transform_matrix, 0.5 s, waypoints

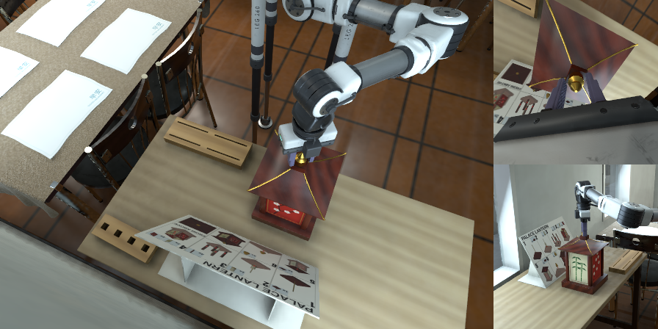R 694 60 293, 0 0 -100, -42 91 0, 37. Base. Camera 1076 29 929, -47 -13 -88, -21 98 -3
matrix: -0.907 -0.422 0.004 0.694 -0.422 0.907 0.003 0.060 -0.005 0.001 -1.000 0.293; gripper: 0.037
base: 0.000 0.000 0.000

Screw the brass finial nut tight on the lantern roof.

matrix: -0.019 -1.000 -0.003 0.693 -1.000 0.019 0.006 0.061 -0.006 0.003 -1.000 0.293
